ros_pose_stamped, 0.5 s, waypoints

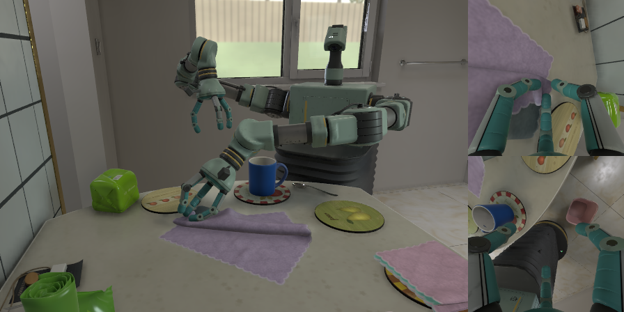R 409 -261 170, 10 23 -97, -63 -74 -23, 105, tips 0 -61 147, 53 30 146, -52 30 147. L 714 -129 32, 67 -32 -67, 60 -29 74, 20, tips 0 18 147, 16 -9 146, -16 -9 146. Camera 1248 339 393, -81 -51 -30, -53 85 -1
right_pose: {position: {x: 0.4095, y: -0.2606, z: 0.1697}, orientation: {x: -0.932, y: 0.340, z: -0.007, w: 0.124}}
right_gripper: {position: 0.1053}
right_thumb: {thumb_x: 0.0000, thumb_y: -0.0609, thumb_z: 0.1467}
right_index: {index_x: 0.0527, index_y: 0.0301, index_z: 0.1464}
right_middle: {middle_x: -0.0522, middle_y: 0.0303, middle_z: 0.1468}
left_pose: {position: {x: 0.7138, y: -0.1291, z: 0.0325}, orientation: {x: 0.775, y: 0.483, z: 0.217, w: 0.345}}
left_gripper: {position: 0.0200}
left_thumb: {thumb_x: 0.0000, thumb_y: 0.0182, thumb_z: 0.1469}
left_index: {index_x: 0.0156, index_y: -0.0088, index_z: 0.1462}
left_middle: {middle_x: -0.0157, middle_y: -0.0088, middle_z: 0.1461}

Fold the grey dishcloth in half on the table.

right_pose: {position: {x: 0.4095, y: -0.2607, z: 0.1697}, orientation: {x: -0.932, y: 0.340, z: -0.007, w: 0.123}}
right_thumb: {thumb_x: 0.0000, thumb_y: -0.0608, thumb_z: 0.1467}
right_index: {index_x: 0.0528, index_y: 0.0300, index_z: 0.1461}
right_middle: {middle_x: -0.0531, middle_y: 0.0310, middle_z: 0.1467}
left_pose: {position: {x: 0.7156, y: -0.1292, z: 0.0448}, orientation: {x: 0.775, y: 0.483, z: 0.217, w: 0.345}}
left_gripper: {position: 0.0331}
left_thumb: {thumb_x: 0.0000, thumb_y: 0.0244, thumb_z: 0.1465}
left_index: {index_x: 0.0216, index_y: -0.0122, index_z: 0.1461}
left_middle: {middle_x: -0.0219, middle_y: -0.0129, middle_z: 0.1460}
